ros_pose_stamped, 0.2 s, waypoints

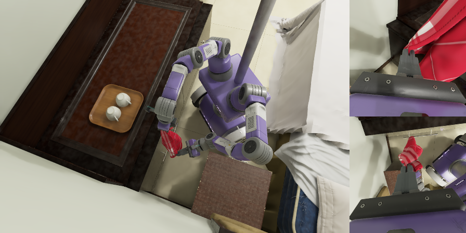R 500 148 541, 11 -2 -99, -64 -76 -6, 2. L 492 230 265, 88 -17 -44, -19 -98 0, 2. Camera 525 489 1478, -9 -37 -93, -90 42 -8
right_pose: {position: {x: 0.5000, y: 0.1479, z: 0.5410}, orientation: {x: -0.937, y: 0.344, z: -0.058, w: 0.009}}
right_gripper: {position: 0.0021}
left_pose: {position: {x: 0.4922, y: 0.2296, z: 0.2648}, orientation: {x: 0.845, y: -0.083, z: 0.526, w: 0.050}}
left_gripper: {position: 0.0018}

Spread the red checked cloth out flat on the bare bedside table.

right_pose: {position: {x: 0.5002, y: 0.1472, z: 0.5407}, orientation: {x: -0.939, y: 0.339, z: -0.059, w: 0.007}}
right_gripper: {position: 0.0000}
left_pose: {position: {x: 0.4922, y: 0.2296, z: 0.2648}, orientation: {x: 0.844, y: -0.088, z: 0.527, w: 0.053}}
left_gripper: {position: 0.0002}
